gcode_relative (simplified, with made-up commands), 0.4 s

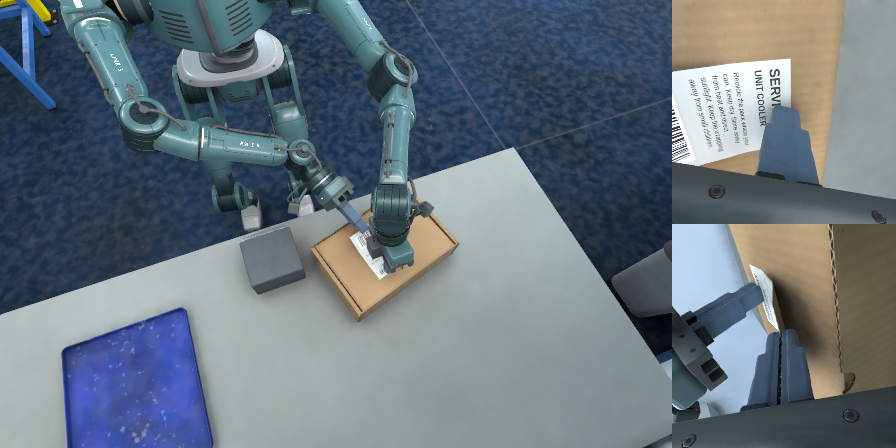R 560 225 103, 77 49 -41, -38 -15 -91, 0. L 659 260 94, 24 3 -97, 96 12 24, 0. Base. Camera 883 95 876, -41 9 -91, 23 97 -1

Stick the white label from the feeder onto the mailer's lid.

T1 G91 G1 X-6.7 Y-10.3 Z3.4 A0.0 B0.0 C0.0 S15.2
T2 G91 G1 X0.7 Y-0.3 Z-2.1 A0.0 B0.0 C0.0 S0.5
